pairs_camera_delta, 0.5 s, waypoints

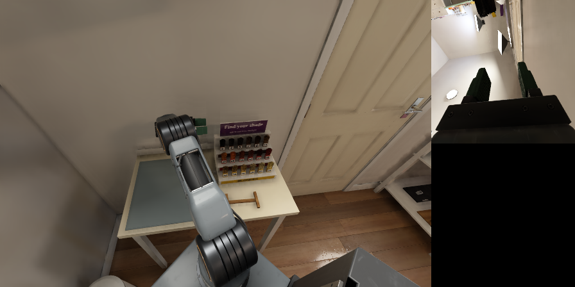R -54 -81 823, 99 -9 10, -13 -70 71, 50. Base. Head -48 44. Camera 783, 0 -72 -70

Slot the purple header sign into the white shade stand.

position x=-6 y=-2 z=-12 rotation rx=-0.1 ry=+0.3 rz=+0.3 | base forward=+0 left=+0 turn_left=+0.0
